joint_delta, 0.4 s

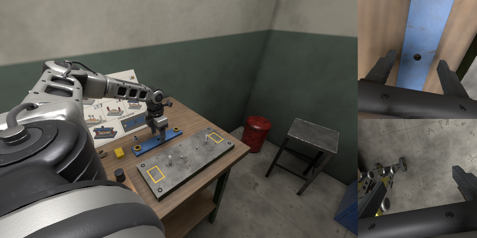R joints 101 -7 62 102 72 115 78, 305 -461 369, 0 0 -100, 0 -100 0, 110. L joints 90 84 -117 81 95 -64 -5, 353 554 37, 0 0 -100, -1 -100 0, 69. Torso joints 480. Base. Head 52 36. Camera 95 69 519, 50 64 -58, 79 -62 0

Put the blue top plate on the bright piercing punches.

R499499501501501499500500 L498469439475528562495500 T501 B500500500 E500500
